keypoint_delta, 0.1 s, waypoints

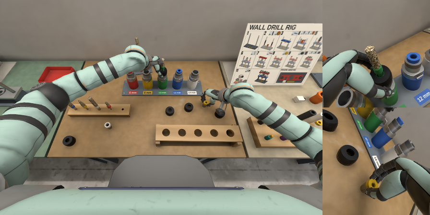R 227 557 339, 0 100 0, -50 0 87, 17, tips 13 24 105, 20 53 105, 6 55 105. L 2 473 468, 46 89 -3, -4 -2 -100, 47, tips 14 -8 105, 21 -68 105, 6 -68 105. Base. Head 0 56. Camera 1395, 0 87 49, 100 0 0

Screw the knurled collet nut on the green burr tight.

R501499500492500513507500487t501516495i499493498m500491496 L502500487516499523478499535t499502500i499494500m500496500 B500500500
